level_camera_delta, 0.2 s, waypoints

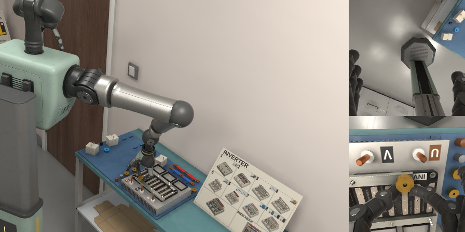R 8 1151 1440, -7 100 7, -74 -10 66, 12, tips 0 -19 144, 23 78 145, 0 11 144, -23 81 144. L -522 693 1797, 0 100 0, 94 0 -33, 126, tips 0 76 145, 23 -74 147, 0 -74 147, -23 -74 147. Base. Camera 1239, 7 49 87, 99 -14 0

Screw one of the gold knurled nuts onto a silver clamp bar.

R493501493499554501488t500513495i500500500m500486493r500498501 L499499498500500500500
